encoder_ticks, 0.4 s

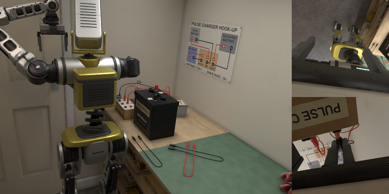R joints 75 12 -136 67 -129 114 153, 474 -329 116, 14 -98 -10, 99 15 0, 11. L joints 141 41 -84 116 144 -105 85, 230 131 517, 0 0 -100, 0 -100 0, 110. Torso joints 474. Base. Camera -1066 282 754, 82 -45 -35, -45 -89 7
2904,2184,496,2807,584,3343,3794,11,3656,2515,1098,3371,3690,852,3019,110,474,0,0,2048

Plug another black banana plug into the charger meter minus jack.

2880,2171,493,2765,579,3326,3788,0,3655,2514,1097,3369,3689,852,3018,110,474,0,0,2048
